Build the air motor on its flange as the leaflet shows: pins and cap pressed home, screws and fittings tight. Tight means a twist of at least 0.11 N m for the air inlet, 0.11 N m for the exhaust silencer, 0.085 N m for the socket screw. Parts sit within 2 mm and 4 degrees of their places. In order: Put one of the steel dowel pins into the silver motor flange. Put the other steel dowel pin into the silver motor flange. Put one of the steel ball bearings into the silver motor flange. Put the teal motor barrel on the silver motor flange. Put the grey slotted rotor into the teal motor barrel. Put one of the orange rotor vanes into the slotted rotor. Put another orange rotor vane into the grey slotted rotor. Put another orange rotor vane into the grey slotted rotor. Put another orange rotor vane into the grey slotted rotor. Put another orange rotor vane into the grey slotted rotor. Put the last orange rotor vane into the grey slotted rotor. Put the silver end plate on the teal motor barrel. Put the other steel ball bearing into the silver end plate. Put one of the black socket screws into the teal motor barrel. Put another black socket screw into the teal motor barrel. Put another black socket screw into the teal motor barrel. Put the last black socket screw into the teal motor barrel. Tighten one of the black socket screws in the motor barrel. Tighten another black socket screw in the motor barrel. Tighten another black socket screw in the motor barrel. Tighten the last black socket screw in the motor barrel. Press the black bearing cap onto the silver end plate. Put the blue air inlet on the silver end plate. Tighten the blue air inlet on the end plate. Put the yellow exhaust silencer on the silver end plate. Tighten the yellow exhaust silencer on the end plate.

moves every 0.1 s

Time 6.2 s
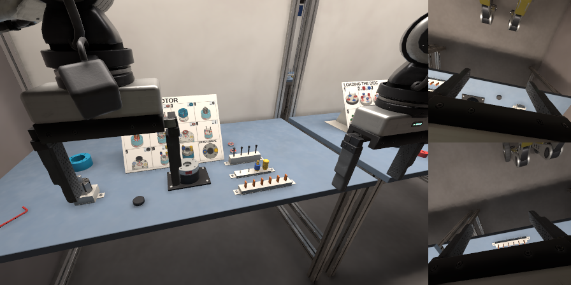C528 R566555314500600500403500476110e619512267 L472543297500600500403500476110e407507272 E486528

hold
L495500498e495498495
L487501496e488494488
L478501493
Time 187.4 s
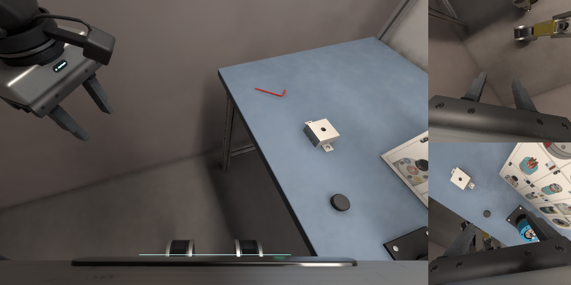C556 R593549291500600500595500468100e629526237 L447564301500600500465500406050e381514275 E500557

B497500558
B497500553
R500500500 B498500548
L501500500 B498500542
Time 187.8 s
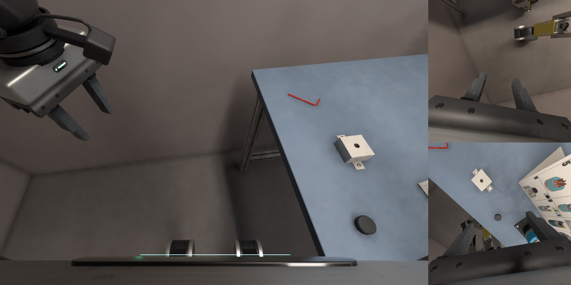C558 R592549289500600500595500468100e628526235 L446564299500600500466500406050e380514272 E500557

B498500536
R501500499 B498500530
B499500523
B499500516
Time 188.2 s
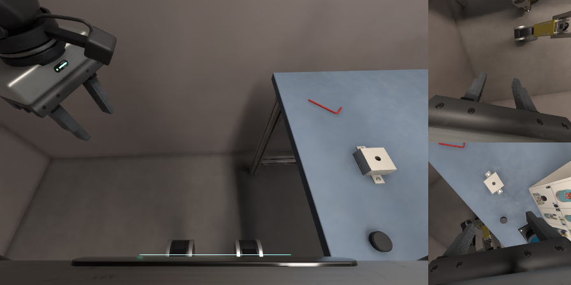C557 R595551292500600500595500467100e630528238 L450566303500600500465500406050e383516277 E500557

L501500501 B499500510
B498500504
R500500500500501500500 L500500500 B492500500
B480500499
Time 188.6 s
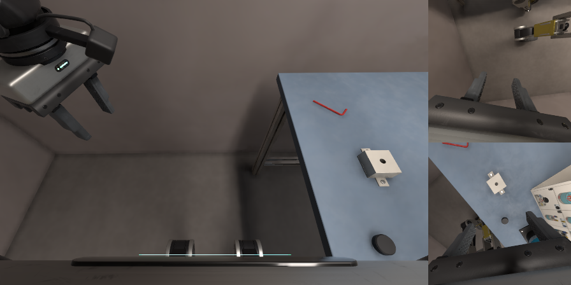C557 R595551290500600500594500466100e631528236 L451566303500600500464500407050e383516277 E500557

B467500500
B456500500
B448500500
B442500500
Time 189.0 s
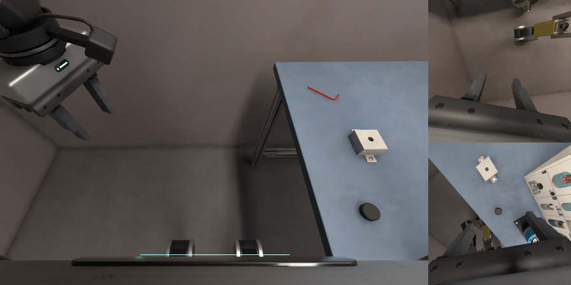C557 R596548284500600500594500466100e631526230 L451563297500600500464500407050e384513271 E500557

B438500500
B437500500
B438500500
B442500500
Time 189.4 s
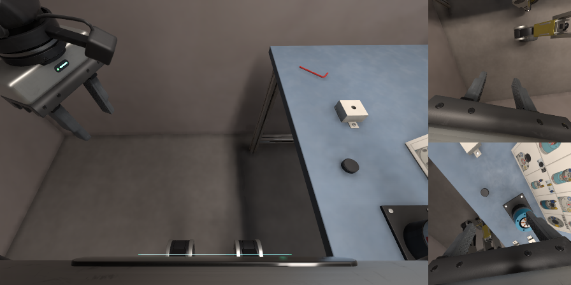C558 R594548283500600500593500464100e628526228 L449563299500600500462500407050e381513275 E500557

B449500500
B458500500
B469500500
B480500500
